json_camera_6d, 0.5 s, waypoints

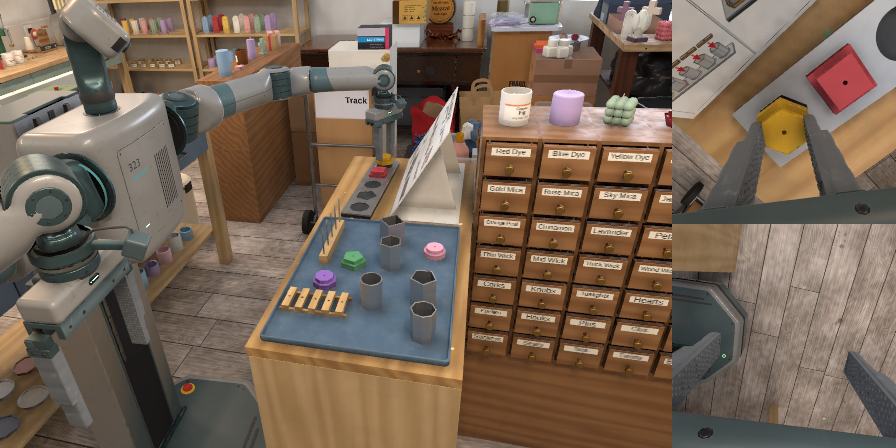R -290 192 652, 5 86 50, -18 50 -85, 128. L 164 -233 1698, 6 86 50, -75 37 -55, 40. Camera 715, -6 -86 -50
{"right": {"position": [-0.290, 0.192, 0.652], "rotation": [0.982, 0.045, -0.183, -0.181, 0.502, -0.846], "gripper": 0.128}, "left": {"position": [0.164, -0.233, 1.698], "rotation": [0.664, 0.345, -0.663, -0.745, 0.373, -0.553], "gripper": 0.040}}

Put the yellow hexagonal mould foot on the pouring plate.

{"right": {"position": [-0.290, 0.192, 0.652], "rotation": [0.983, 0.041, -0.177, -0.174, 0.502, -0.847], "gripper": 0.128}, "left": {"position": [0.163, -0.224, 1.703], "rotation": [0.665, 0.345, -0.663, -0.745, 0.373, -0.553], "gripper": 0.031}}
